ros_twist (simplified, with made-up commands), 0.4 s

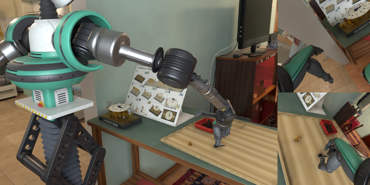R 457 -455 849, 1 1 -100, 85 53 1, 15, tips 17 26 106, 18 68 107, 6 43 74, -10 40 66, -21 39 60. L 229 381 942, 0 1 -100, -100 0 0, 96, tips 15 12 123, 21 -106 124, 4 -106 125, -13 -107 122, -28 -104 102. Base. Camera -470 -890 1390, 69 66 -29, 68 -73 -5

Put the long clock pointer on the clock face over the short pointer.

right_twist: {linear: {x: -0.005, y: 0.004, z: -0.045}, angular: {x: 0.00, y: 0.00, z: 0.04}}
right_gripper: {position: 0.014}
right_thumb: {thumb_x: 0.000, thumb_y: 0.005, thumb_z: -0.001}
right_index: {index_x: 0.000, index_y: -0.003, index_z: 0.000}
right_middle: {middle_x: 0.000, middle_y: 0.000, middle_z: 0.000}
right_ring: {ring_x: 0.000, ring_y: 0.000, ring_z: 0.000}
right_little: {little_x: 0.000, little_y: 0.000, little_z: 0.000}
left_twist: {linear: {x: 0.000, y: 0.000, z: 0.000}, angular: {x: 0.00, y: 0.00, z: 0.00}}
left_gripper: {position: 0.096}
left_thumb: {thumb_x: 0.000, thumb_y: 0.000, thumb_z: 0.000}
left_index: {index_x: 0.000, index_y: 0.000, index_z: 0.000}
left_middle: {middle_x: 0.000, middle_y: 0.000, middle_z: 0.000}
left_ring: {ring_x: 0.000, ring_y: 0.000, ring_z: 0.000}
left_little: {little_x: 0.000, little_y: 0.000, little_z: 0.000}
cmd_vel: {linear: {x: 0.000, y: 0.000}, angular: {z: 0.000}}
